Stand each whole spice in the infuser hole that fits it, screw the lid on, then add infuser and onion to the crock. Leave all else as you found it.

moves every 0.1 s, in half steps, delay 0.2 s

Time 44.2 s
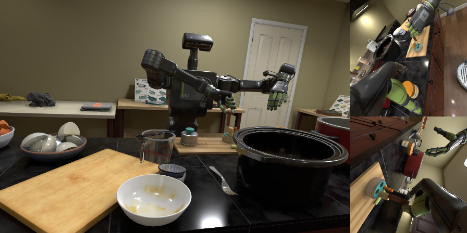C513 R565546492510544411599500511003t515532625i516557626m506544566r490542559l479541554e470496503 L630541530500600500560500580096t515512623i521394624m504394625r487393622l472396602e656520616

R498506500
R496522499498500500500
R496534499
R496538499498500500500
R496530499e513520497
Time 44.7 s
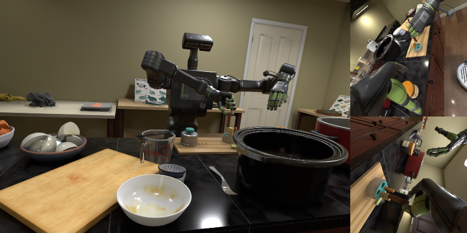C513 R565550491510543410599500511003t515532625i516557626m507544567r490542560l478541554e471500502 L630541530500600500560500580096t515512623i521394624m504394625r487393622l472396602e656520616

R498520501
R498514501
R498516501
R498518501
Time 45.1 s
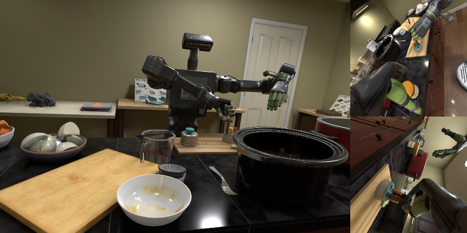C513 R565556491510542410599500511003t515532625i516557626m507544567r490542560l478541554e473504501 L630541530500600500560500580096t515512623i521394624m504394625r487393622l472396602e656520616

R498522501
R497524503
R497522503
R498516501
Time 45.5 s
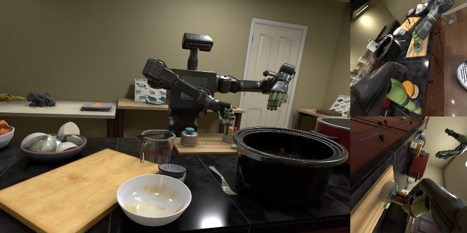C513 R565561491510543410599500511003t515532625i516557626m507544567r490542560l478541554e473508501 L630541530500600500560500580096t515512623i521394624m504394625r487393622l472396602e656520616

hold
hold
hold
hold
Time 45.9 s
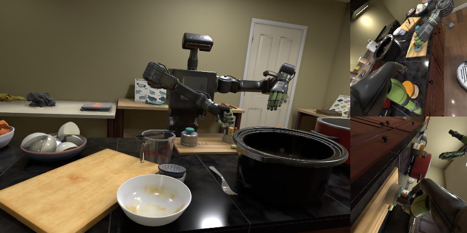C513 R565564491510542410599500511003t515532625i516557626m507544567r490542560l478541554e474510500 L630541530500600500560500580096t515512623i521394624m504394625r487393622l472396602e656520616

hold
R496498501
hold
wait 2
Rt500503499i500497499
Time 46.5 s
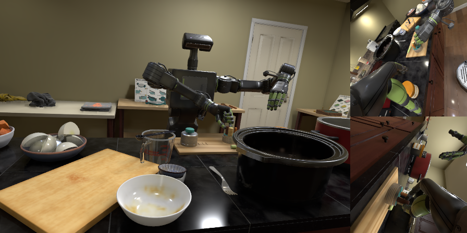C513 R565564491510542410599500511003t515532625i516557626m507544567r490542560l478541554e474510500 L630541530500600500560500580096t515512623i521394624m504394625r487393622l472396602e656520616

Rt499500500i500499500
Rt500498500i500502500
Rt500496500i499504500
Rt500492500i499510500m500500502r500499502l500500501
Rt500495500i499509500r500500502l500499503
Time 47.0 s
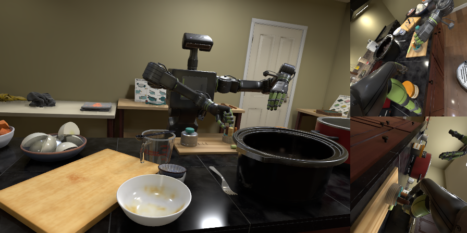C513 R565564491510542410599500511008t515529625i515560626m507544567r490542560l478541554e474510500 L630541530500600500560500580096t515512623i521394624m504394625r487393622l472396602e656520616

Rt501498500i500505500m500501503r500500502l501498503
Rt500501500m499501503r500500502l501498503
Rm499500502r500500502
Rt500501500m500500502r500500502l500500502
